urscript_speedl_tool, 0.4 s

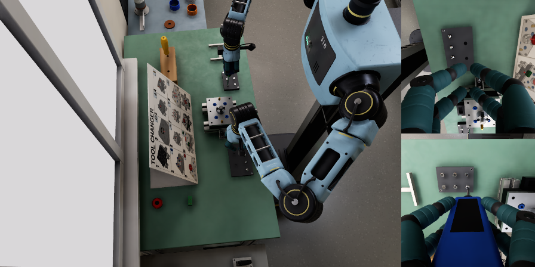R 96 1097 798, 1 100 1, 10 1 -100, 31, tips 20 -23 129, 19 24 130, -19 26 130, -19 -25 130. L 107 1073 441, 0 100 -1, -100 0 -1, 3, tips 19 10 131, 19 -10 131, -19 -9 131, -19 10 131. Base. Camera 2106, -2 91 41, 100 2 0

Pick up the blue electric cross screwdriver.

speedl(in_tool([0.000, 0.001, 0.001, 0.00, 0.00, 0.00]), a=5) # right
rq_move(217) # right
set_thumb([0.000, 0.000, 0.000]) # right
set_index([0.000, 0.000, 0.000]) # right
set_middle([0.000, 0.000, 0.000]) # right
set_ring([0.000, 0.000, 0.000]) # right
speedl(in_tool([0.000, 0.000, 0.000, 0.00, 0.00, 0.00]), a=5) # left
rq_move(247) # left
set_thumb([0.000, 0.000, 0.000]) # left
set_index([0.000, 0.000, 0.000]) # left
set_middle([0.000, 0.000, 0.000]) # left
set_ring([0.000, 0.000, 0.000]) # left
set_base([0.000, 0.000, 0.000])
